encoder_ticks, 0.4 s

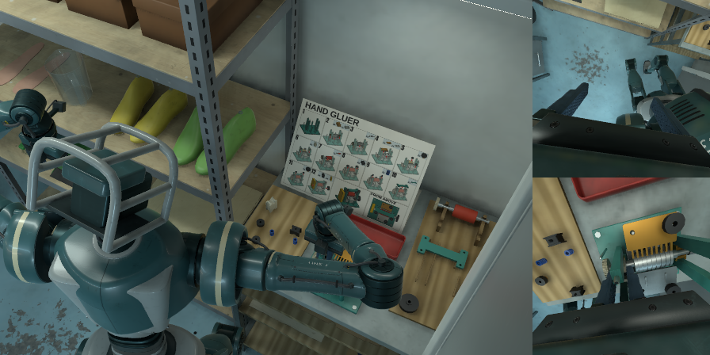R joints 42 102 -68 126 -98 64 -131, 273 -427 96, 0 0 -100, -36 -93 0, 19. L joints 130 60 -75 128 -40 112 -118, 229 221 432, 0 0 -100, -34 -94 0, 110. Torso joints 383. Base. Camera -501 -402 1421, 61 10 -79, 14 -99 -2
2524,3206,1276,3482,931,2777,559,19,3528,2732,1195,3509,1596,3326,704,110,383,0,0,2048

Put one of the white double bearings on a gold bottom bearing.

2524,3206,1276,3482,931,2777,559,32,3528,2732,1195,3509,1596,3326,703,110,383,0,0,2048
